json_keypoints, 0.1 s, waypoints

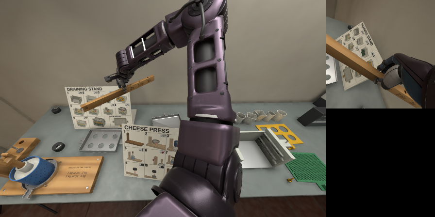R 531 -334 345, 7 -2 -100, 95 -31 7, 11, tips 12 26 104, 21 49 105, 4 52 105, -9 36 47, -18 35 43. Base. Head -55 45. Camera 97 -72 669, 41 -58 -71, -82 -58 0
{"arm": {"points": [522.8, -331.7, 464.8, 516.1, -328.7, 344.0, 545.9, -338.6, 346.2], "thumb": [11.6, 26.4, 104.0], "index": [20.6, 49.4, 105.4], "middle": [3.6, 51.6, 105.2], "ring": [-8.5, 35.7, 47.2], "little": [-18.3, 35.1, 42.9]}, "base": [0.0, 0.0, 0.000], "head": [-0.958, 0.784]}

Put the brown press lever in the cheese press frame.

{"arm": {"points": [523.6, -332.3, 464.6, 522.4, -331.2, 344.2, 541.2, -337.7, 345.6], "thumb": [19.3, 62.5, 84.0], "index": [15.4, 27.5, 93.5], "middle": [4.3, 35.6, 97.2], "ring": [-8.0, 34.4, 47.6], "little": [-17.8, 34.2, 43.8]}, "base": [6.2, 31.8, -0.030], "head": [-0.957, 0.784]}
